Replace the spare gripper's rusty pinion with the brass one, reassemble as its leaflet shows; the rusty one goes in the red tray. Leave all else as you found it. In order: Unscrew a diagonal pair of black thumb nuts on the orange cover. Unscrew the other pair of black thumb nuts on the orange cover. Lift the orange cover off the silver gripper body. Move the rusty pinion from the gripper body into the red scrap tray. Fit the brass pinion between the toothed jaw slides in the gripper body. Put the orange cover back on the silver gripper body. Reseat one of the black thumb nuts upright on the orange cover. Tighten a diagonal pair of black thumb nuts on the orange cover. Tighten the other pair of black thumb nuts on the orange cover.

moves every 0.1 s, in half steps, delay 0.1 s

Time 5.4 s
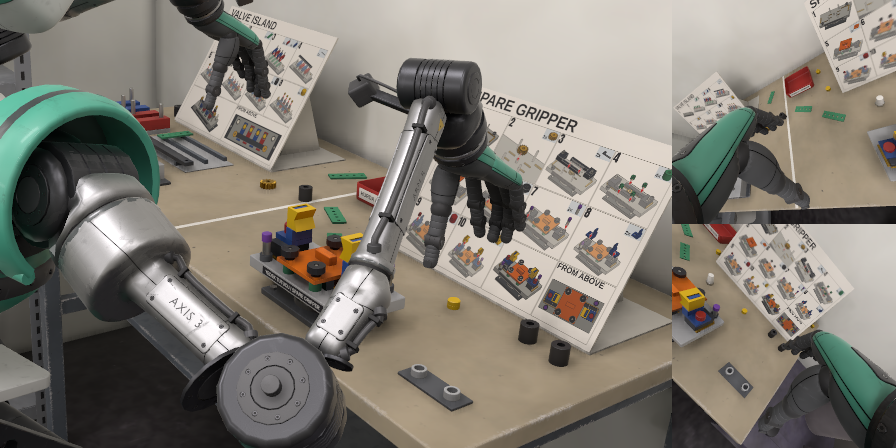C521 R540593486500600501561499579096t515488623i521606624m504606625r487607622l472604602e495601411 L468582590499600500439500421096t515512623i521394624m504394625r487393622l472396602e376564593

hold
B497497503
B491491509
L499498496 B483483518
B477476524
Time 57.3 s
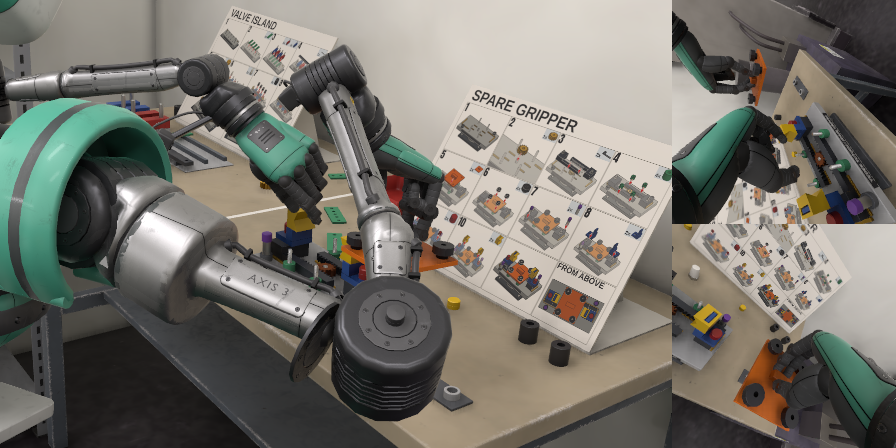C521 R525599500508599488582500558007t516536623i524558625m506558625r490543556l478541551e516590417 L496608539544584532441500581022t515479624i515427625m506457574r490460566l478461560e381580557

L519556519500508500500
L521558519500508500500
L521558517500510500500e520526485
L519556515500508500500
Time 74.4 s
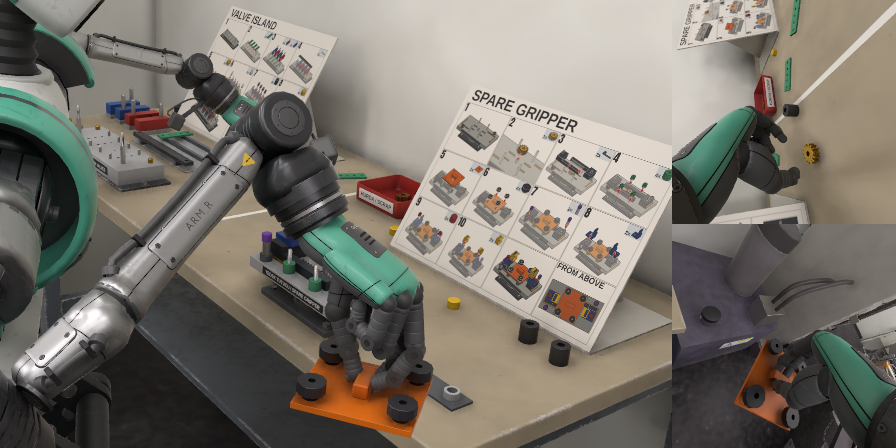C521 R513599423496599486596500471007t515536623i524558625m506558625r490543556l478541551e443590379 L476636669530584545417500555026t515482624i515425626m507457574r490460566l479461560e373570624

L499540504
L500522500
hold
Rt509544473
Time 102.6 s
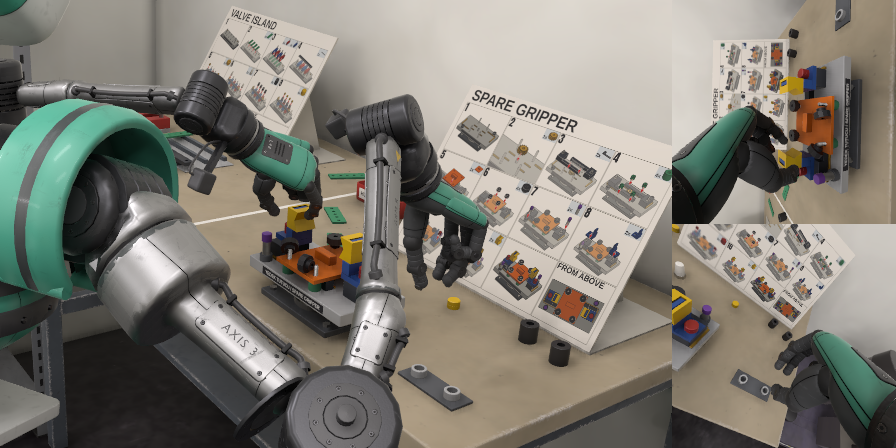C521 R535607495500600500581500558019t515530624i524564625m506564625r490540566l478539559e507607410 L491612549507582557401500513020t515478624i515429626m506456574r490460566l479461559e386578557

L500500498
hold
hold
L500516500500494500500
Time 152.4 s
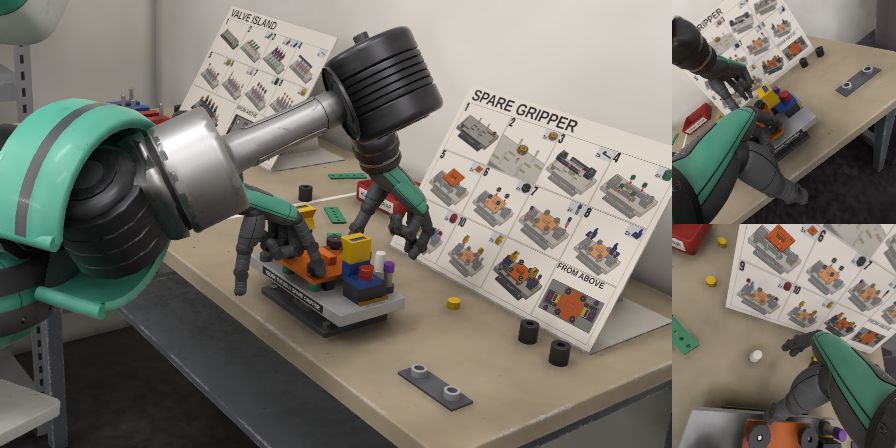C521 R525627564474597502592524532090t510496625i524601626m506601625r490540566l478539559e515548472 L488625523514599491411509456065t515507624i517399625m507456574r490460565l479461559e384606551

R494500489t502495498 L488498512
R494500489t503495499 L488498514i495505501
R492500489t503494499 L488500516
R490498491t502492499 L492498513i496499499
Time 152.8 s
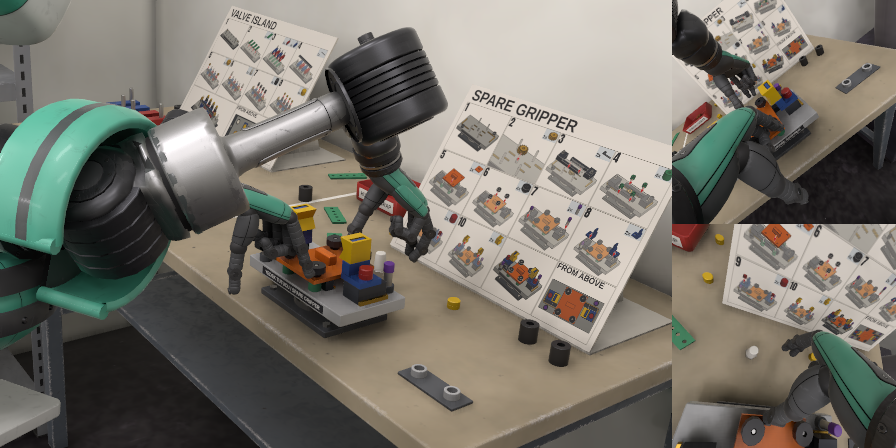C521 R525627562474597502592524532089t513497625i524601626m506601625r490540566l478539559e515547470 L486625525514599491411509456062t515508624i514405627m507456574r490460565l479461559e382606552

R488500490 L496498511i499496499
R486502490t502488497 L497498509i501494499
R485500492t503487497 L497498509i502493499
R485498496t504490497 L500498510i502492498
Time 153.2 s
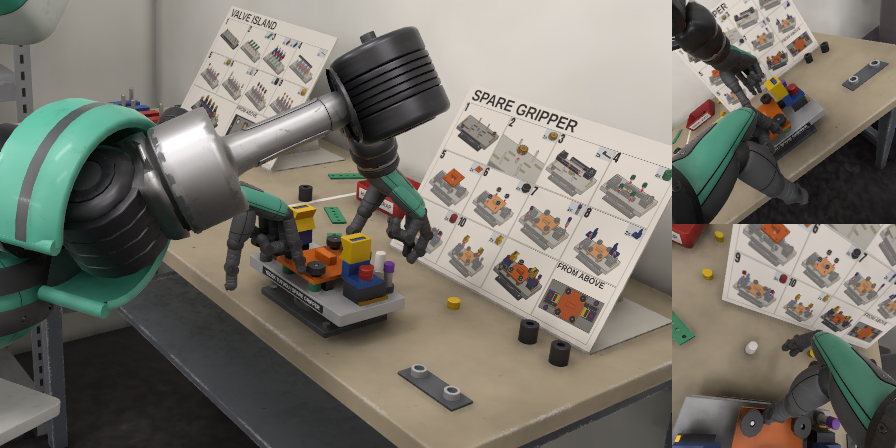C521 R523627560474597502592524532094t512492624i524601626m506601625r490540566l478539559e516547469 L486625527514599491411509455062t515508624i514406627m507456574r490460565l479461559e381606552

R488498498 L502498514i501491498
R488500500t505497500 L506500513i501490497
R488500502t505500500 L509500515i500488497
R490500504t503503501 L511500514i499486496
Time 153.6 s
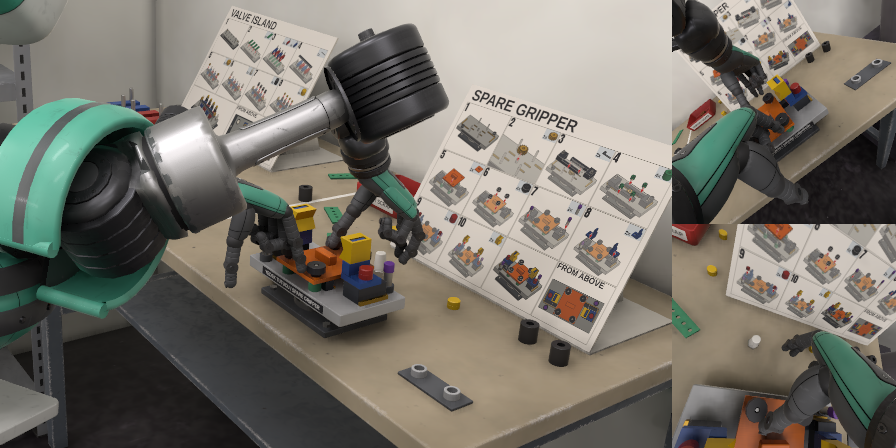C521 R520627559474597502592524532096t516485622i524601626m506601625r490540566l478539559e515546469 L486625528514599491411509456061t515508624i517408628m507456574r490460565l479461559e381606552

R493500507t501505502 L512500514i498483495
R493502509t501505502 L516500512i497480493
R494504511t501505502 L518502511i497476492
R496504511t502505501 L520502511i498473491
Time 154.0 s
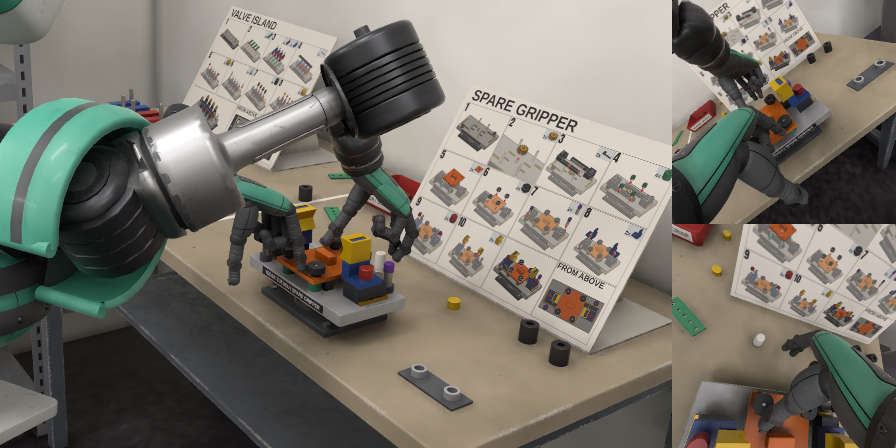C521 R518626560474597502592524532096t515488623i524601626m506601625r490540566l478539559e515546469 L487625530514599491411509456059t515508624i516412628m507456574r490460565l479461559e382605552

R502504512t501505501 L519502507i499471490
R504502512t501505500 L518502497i501483493e512490498
R502498512t502508501 L512500496i501503502
R500498514t503511502 L508498497i501511505
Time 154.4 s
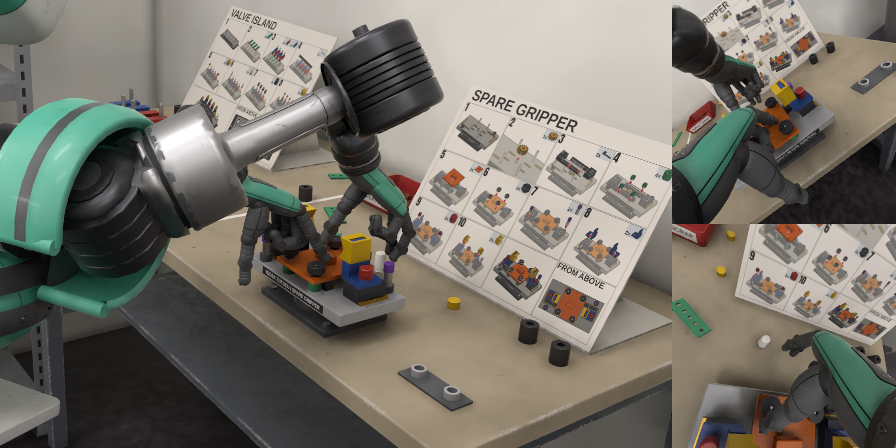C521 R517627562474596502592524532096t513487622i524601626m506601625r490540566l478539559e514546472 L491625531514599491411509455072t515508624i514385619m507456574r490460565l479461559e384604552

R507500515t505510503 L507500495i501513505
R513500516t507509503 L509500494
R515500516t508510503 L509502492i501506502
R512500514t509515504 L507502491
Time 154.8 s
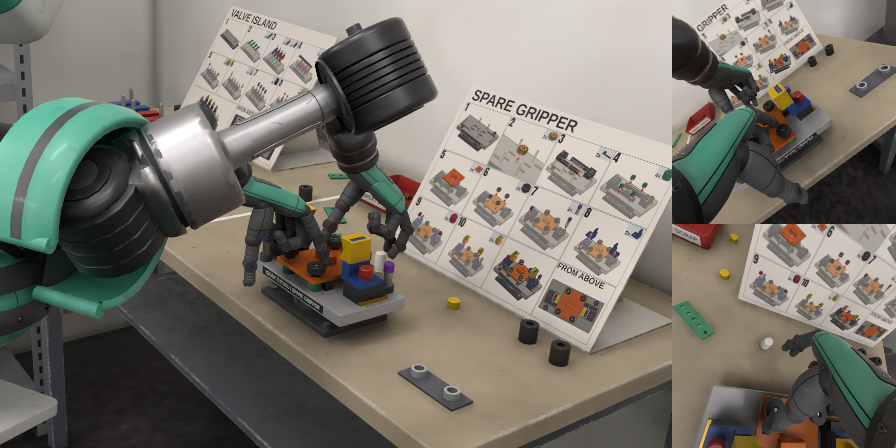C521 R517627564474597502591524533096t511485621i524601626m506601625r490540566l478539559e513546474 L492625529514599492411509455066t515507624i514396624m507456574r490460565l479461559e386604551

R514500512t509518505 L504502489i501505502
R514502510t504517504 L504502489i501506502
R511502506t499510502 L504502485i501507502
R509498505t496496499 L501500484
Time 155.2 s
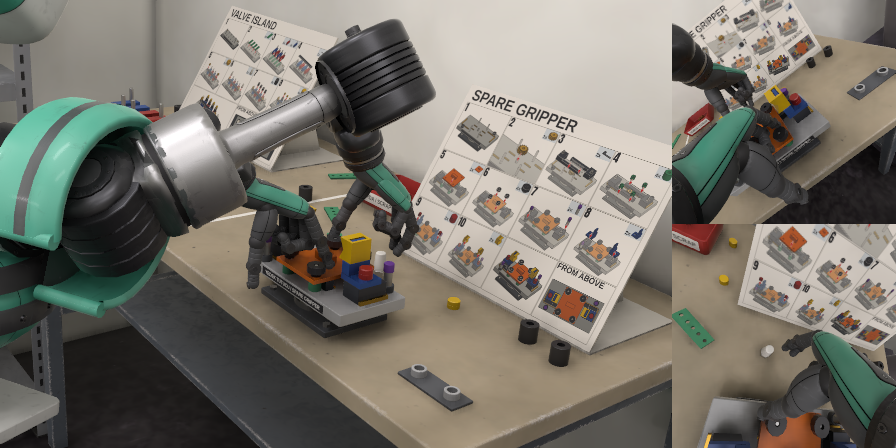C521 R520627567474597502592524532084t521502626i524601626m506601625r490540566l478539559e513547476 L493625528514599492411509455066t515508624i514397624m507456574r490460565l479461559e387604550

R507496503t495491498 L499500484i501507502
R507498505t496491498 L500500488e504492501
R507500507t498495499 L500500490e505488503
L501498494e503490504
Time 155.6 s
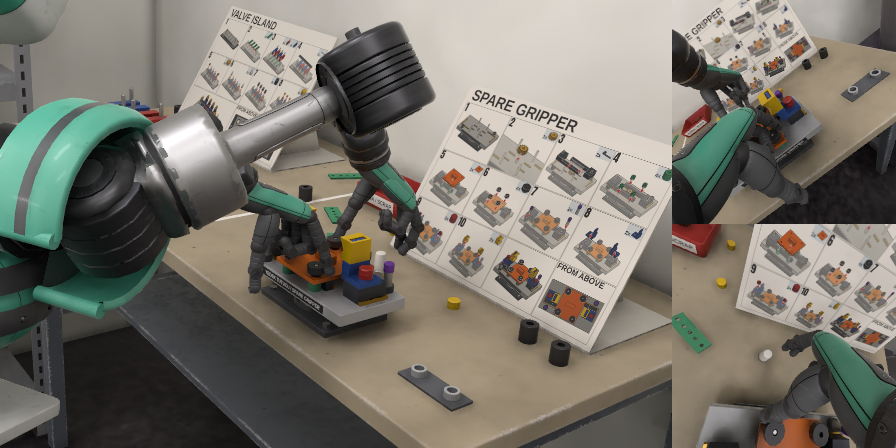C521 R522627568474597502592524532091t516495625i524601626m506601625r490540566l478539559e513548477 L494625525514599492411509455063t515508624i516402626m507456574r490460565l479461559e388602550

Rt499499500 Li499499500
R500500500 Li499496499
hold
hold
R502498498 L498500498
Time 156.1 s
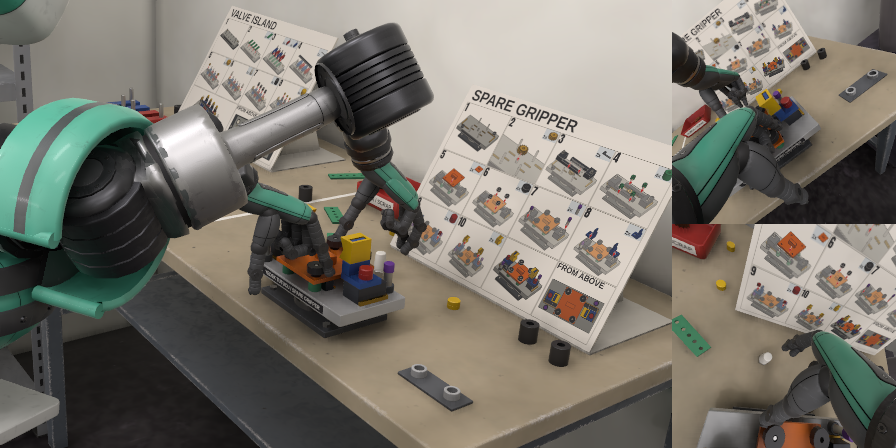C521 R522627568474597502592524532093t515493625i524601626m506601625r490540566l478539559e513548477 L494625524514599491411509455064t515508624i515400626m507456574r490460565l479461559e389602550

R503498493 L492500499
R505500491 L488500500
R507500491 L488500498
R507500491 L488500500
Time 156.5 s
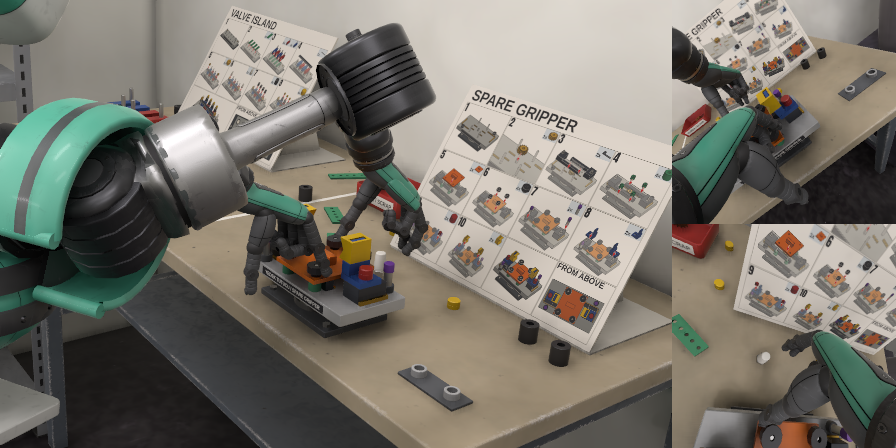C521 R523627567474597502592524532093t518493625i524601626m506601625r490540566l478539559e513548476 L492625524514599491411509455065t515508624i516399625m507456574r490460565l479461559e387602551

R506498489t496500500 L488500500
R508498487t494500500 L486500500
R506498487t493500499 L486500498
R502498488t492498499 L484498499i497504501
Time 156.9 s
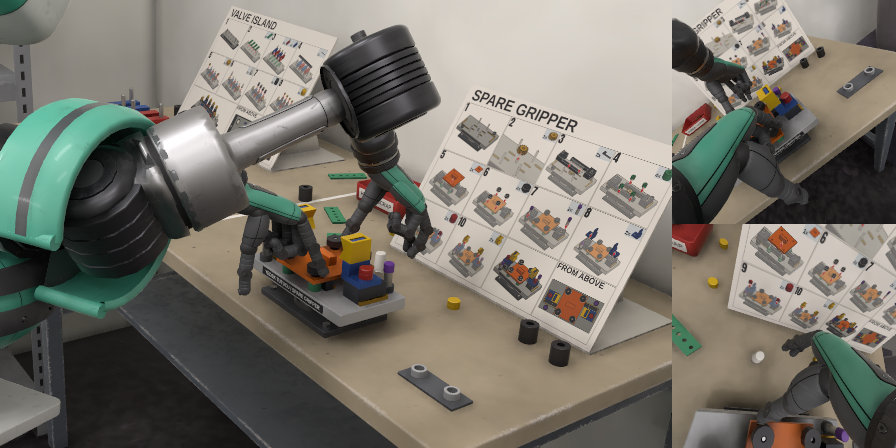C521 R525627565474597502592524531091t519495625i524601626m506601625r490540566l478539559e514548474 L490625523514599491411509456067t515508624i517396625m507456574r490460565l479461559e385603551

R500498488t492497498 L484498503i496505501
R498498488t495496498 L487500508i496504500
R494500489t497495498 L487500510
R492500489t499494499 L486500512i495505500
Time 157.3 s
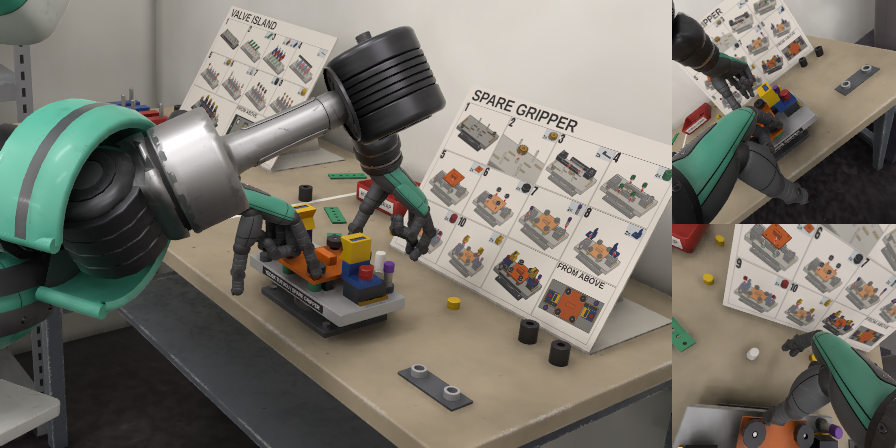C521 R525627562474597502592524532090t512496624i524601626m506601625r490540566l478539559e515547471 L488625523514599491410509457066t515507624i519396624m507456574r490460565l479461559e384603552

R492498491t500495499 L486498514i495506501
R491496493t503497500 L487498518i494508502
R489498494t503500500 L489498520i492509502
R487498494t504500501 L489498522i491511502
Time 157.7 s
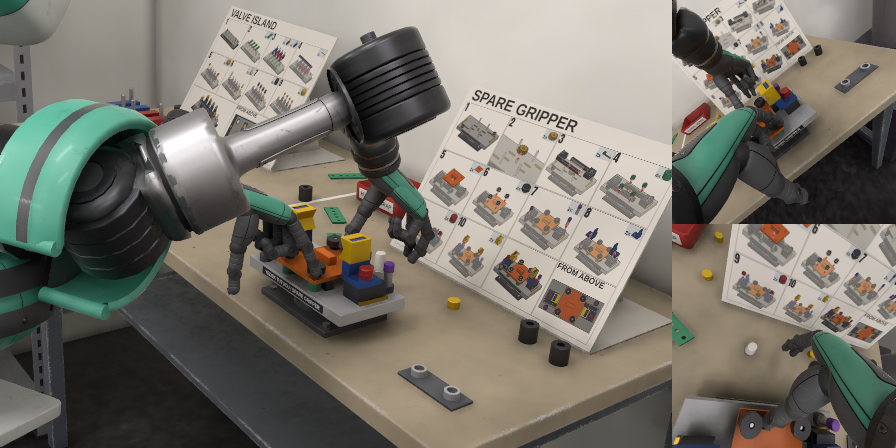C521 R524627560474597502592524532094t512492624i524601626m506601625r490540566l478539559e515547469 L487625524513599491410508458067t515507624i522395624m507456574r490460565l479461559e382604553

R487498494 L488498524i489511502
R496498503t504499500 L496498503500500500500i488512502
R501498506 Li487513502
L496498503i490507500
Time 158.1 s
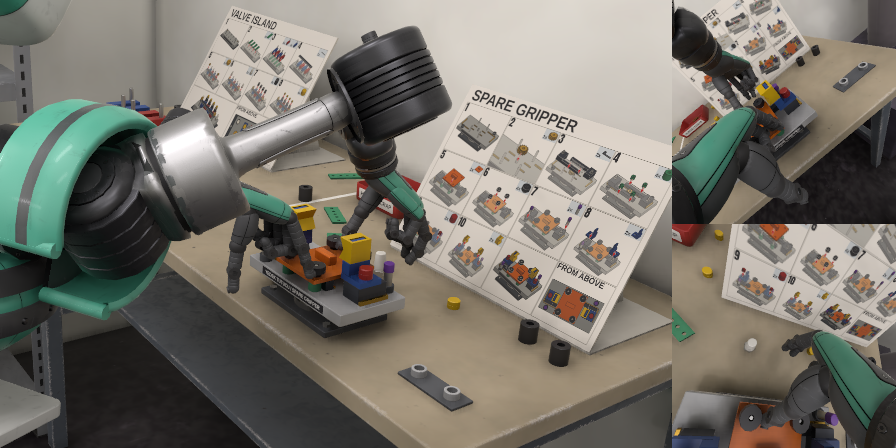C521 R523627560474597502592524532094t512492624i524601626m506601625r490540566l478539559e516547469 L486625524513599491409508460061t515507624i512406626m507456574r490460565l479461559e382604553

Li500496499
Rt507500501 Li503493499
Li503493499
R498498502t507501501 Li503495499
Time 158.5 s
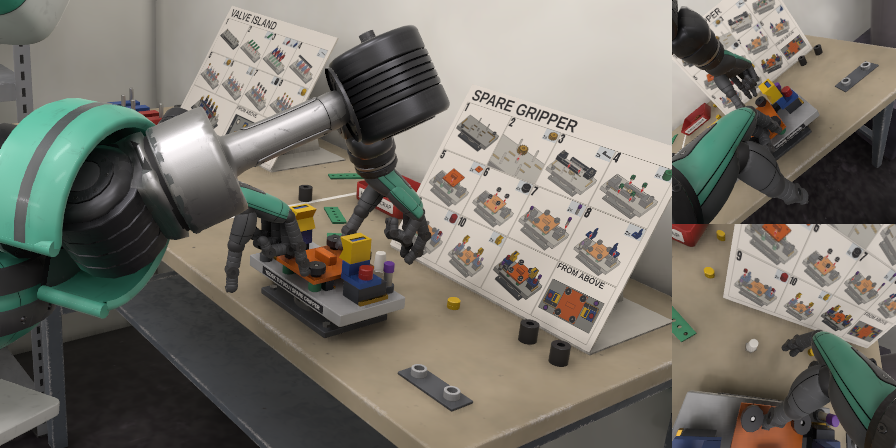C521 R523627560474597502592524532094t513491624i524601626m506601625r490540566l478539559e516547469 L486625524513599491409508458063t515508624i513403626m507456574r490460565l479461559e382604553

R494498501t507502501 Li502495499
R491498497 Li502494499
R489498498t508501501 Li502493498
R488498498
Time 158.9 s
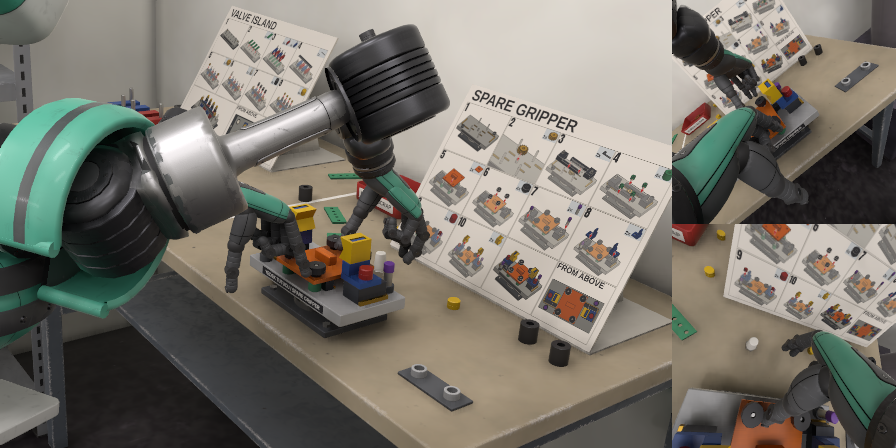C521 R522627559474597502592524532091t514495625i524601626m506601625r490540566l478539559e516546468 L486625524513599491410508458063t515508624i515403626m507456574r490460565l479461559e382604553

R486498500 Li501492498
R486498502t507497499 Li501491497
R487498506 Li501491497
R487500510t507496499 Li501491497
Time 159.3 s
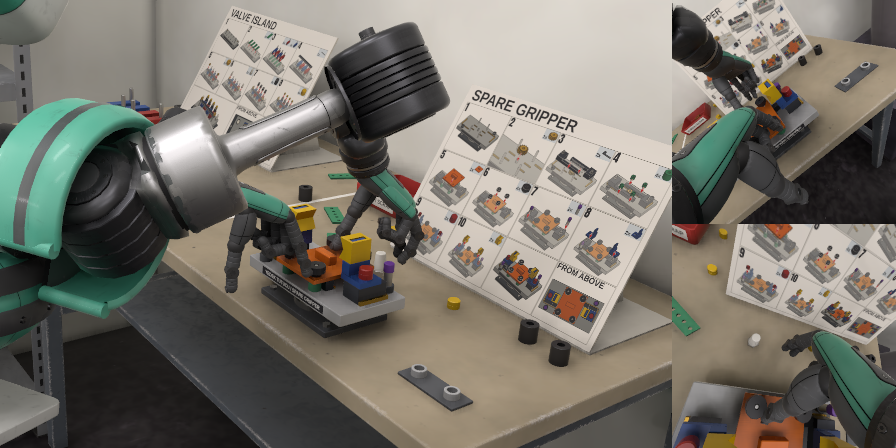C521 R520627558474597502592524532090t514496625i524601626m506601625r490540566l478539559e515546468 L486625524513599491410508458063t515508624i515402626m507456574r490460565l479461559e382604553

R488500512t507495499 Li501490497
R488498516t509494499
R491498518 Li501490497
R491500520t513494499 Li501489497
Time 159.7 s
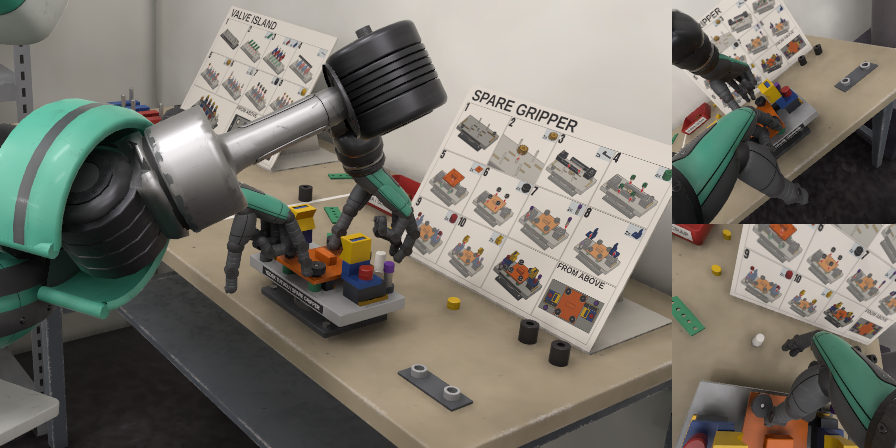C521 R519627560474597502591524533091t509494624i524601626m506601625r490540566l478539559e515546470 L486625524513599491410508458064t515508624i515402625m507456574r490460565l479461559e382604553

R493500519t516494499
R495498521t518496500 Li501489497
R497498521t521498500 Li501489496
R505502515t512504501 Li501489496
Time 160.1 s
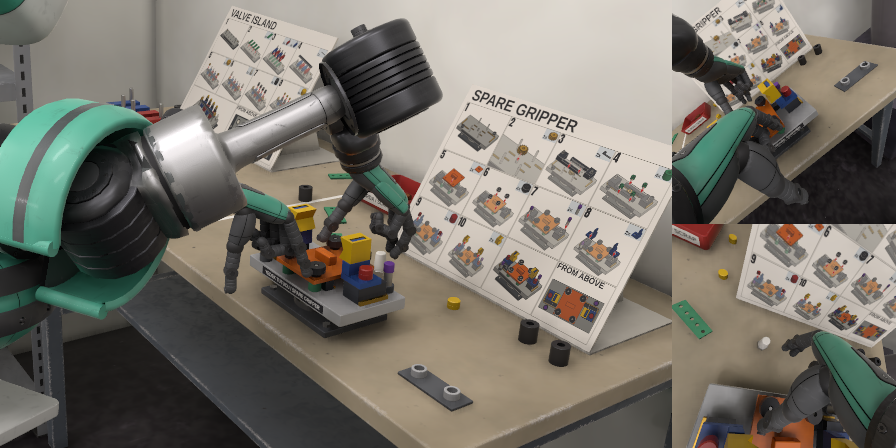C521 R518626563474597502591524533096t524488623i524601626m506601625r490540566l478539559e514546473 L486625524513599490410508458064t515508624i516401626m507456574r490460565l479461559e382604553

R508502511t496504501
R510500509t489503501 Li499488496
R509498507t489503501 Li499487495
R511500506
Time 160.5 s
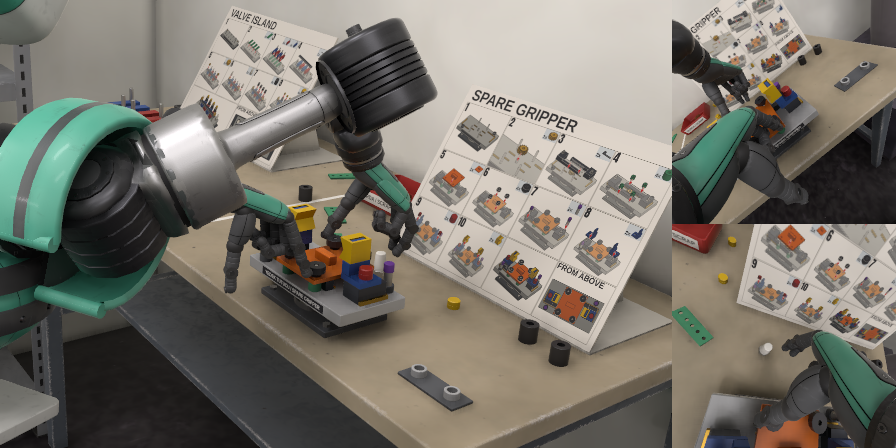C521 R519626565474597502592524532096t521490624i524601626m506601625r490540566l478539559e513546474 L486625524513599490409508458064t515508624i516401626m507456574r490460565l479461559e382604553

R515500506t492504501 Li499487495
R516500501t492506501
R516502499t492508502
R518502497t491510502
